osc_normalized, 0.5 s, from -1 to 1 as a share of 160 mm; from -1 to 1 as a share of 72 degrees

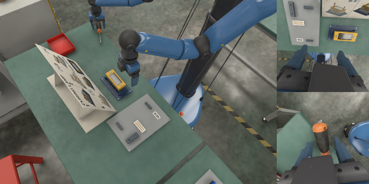R 341 -579 846, -6 -9 -99, -86 51 0, 62. L 531 -26 1081, 0 0 -100, -15 -99 0, 84. Base. Camera 844 347 1824, -35 -34 -88, -76 65 5

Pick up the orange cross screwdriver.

[-0.005, -0.005, -0.056, 0.000, 0.000, 0.000, -0.18, 0.000, 0.000, 0.000, 0.000, 0.000, 0.000, -0.79, 0.000, 0.000, 0.000]
